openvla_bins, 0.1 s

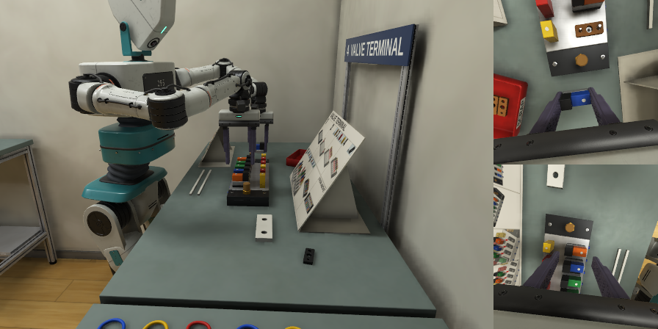R -22 -14 1073, 1 95 32, -100 -1 7, 72. L 50 -68 1423, 0 95 32, -100 -2 6, 56. Base. Camera 454, -1 -95 -32

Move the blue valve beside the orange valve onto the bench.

128 128 128 128 128 128 143 129 138 133 128 128 128 90 128 128 128
